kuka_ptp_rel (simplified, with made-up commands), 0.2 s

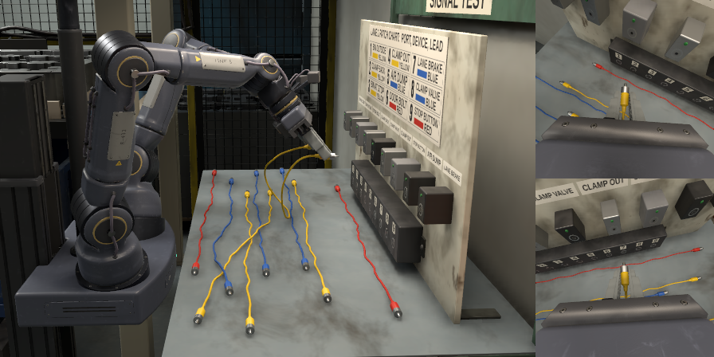R joints -25 15 5 94 -51 55 55, 535 -120 217, 64 -9 -77, -13 -99 0, 14. L joints -6 22 32 96 -68 69 81, 532 131 181, 58 26 -77, 40 -91 0, 14. Torso joints 380. Base. Camera 361 -1406 532, 4 96 -28, 100 -4 0

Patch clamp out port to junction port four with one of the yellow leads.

R: PTP_REL {A1 4.36, A2 4.47, A3 0.17, A4 -3.50, A5 2.78, A6 -6.33, A7 -8.96}
R: GRIP(0.1)
L: PTP_REL {A1 -2.88, A2 2.94, A3 1.09, A4 0.28, A5 -1.55, A6 -2.79, A7 -1.22}
L: GRIP(0.0)
